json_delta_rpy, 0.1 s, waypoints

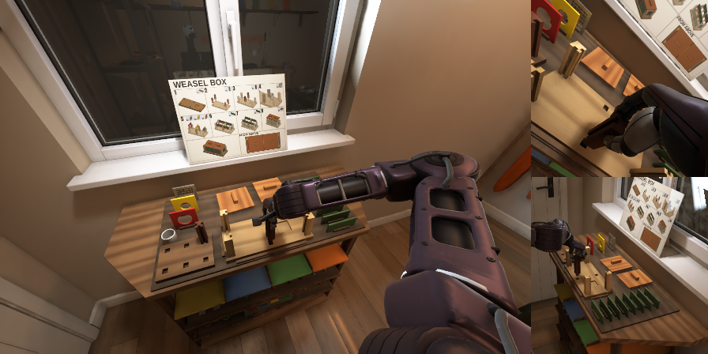R 444 -222 139, 0 0 -100, 99 -17 0, 20, tips 12 21 104, 20 54 106, 5 55 105, -9 35 50, -18 34 45. Base. Head -27 37. Camera 128 -43 589, 71 -36 -61, -46 -89 0

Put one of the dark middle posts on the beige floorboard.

{"arm": {"position": {"x": 0.6, "y": -0.7, "z": -8.8}, "rotation": {"roll": -0.2, "pitch": 0.0, "yaw": 0.0}, "grip": 0.08, "thumb": {"thumb_x": 0.8, "thumb_y": 7.3, "thumb_z": -1.1}, "index": {"index_x": -0.3, "index_y": -4.0, "index_z": -1.4}, "middle": {"middle_x": -0.1, "middle_y": -2.5, "middle_z": -0.9}, "ring": {"ring_x": -0.2, "ring_y": 0.2, "ring_z": -0.3}, "little": {"little_x": 0.4, "little_y": 0.0, "little_z": 0.0}}, "base": {"forward": 0.1, "left": 0.4, "turn_left": 0.0}, "head": {"pan": 1.0, "tilt": 0.6}}
